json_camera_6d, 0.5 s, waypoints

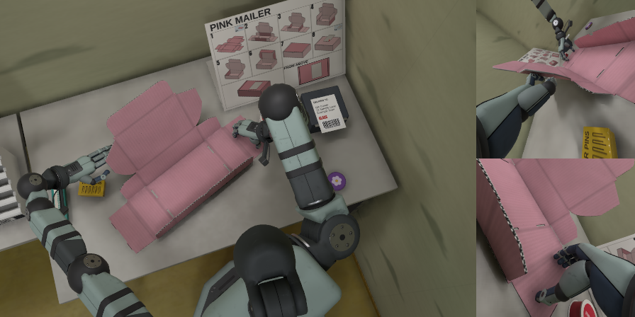R 27 -54 1424, -2 34 94, -84 -52 17, 64, tips 9 2 105, 17 80 105, 3 78 105, -11 80 102. L -399 43 1315, 21 16 96, -75 66 6, 37, tips 44 -74 63, 29 -120 70, 4 -126 89, -15 -119 85. Base. Camera 2143, 0 -33 -95
{"right": {"position": [0.027, -0.054, 1.424], "rotation": [-0.544, 0.786, -0.294, -0.839, -0.517, 0.169], "gripper": 0.064, "thumb": [0.009, 0.002, 0.105], "index": [0.017, 0.080, 0.105], "middle": [0.003, 0.078, 0.105], "ring": [-0.011, 0.080, 0.102]}, "left": {"position": [-0.399, 0.043, 1.315], "rotation": [0.632, 0.731, -0.258, -0.745, 0.664, 0.057], "gripper": 0.037, "thumb": [0.044, -0.074, 0.063], "index": [0.029, -0.120, 0.070], "middle": [0.004, -0.126, 0.089], "ring": [-0.015, -0.119, 0.085]}, "base": [0.000, 0.000, 0.000]}

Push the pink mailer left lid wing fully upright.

{"right": {"position": [0.029, -0.048, 1.432], "rotation": [-0.543, 0.784, -0.301, -0.840, -0.517, 0.168], "gripper": 0.066, "thumb": [0.013, 0.000, 0.105], "index": [0.017, 0.080, 0.105], "middle": [0.003, 0.079, 0.105], "ring": [-0.010, 0.079, 0.102]}, "left": {"position": [-0.373, 0.065, 1.297], "rotation": [0.605, 0.753, -0.258, -0.767, 0.638, 0.068], "gripper": 0.036, "thumb": [0.044, -0.074, 0.063], "index": [0.030, -0.118, 0.071], "middle": [0.004, -0.126, 0.088], "ring": [-0.015, -0.119, 0.085]}, "base": [0.000, 0.000, 0.000]}
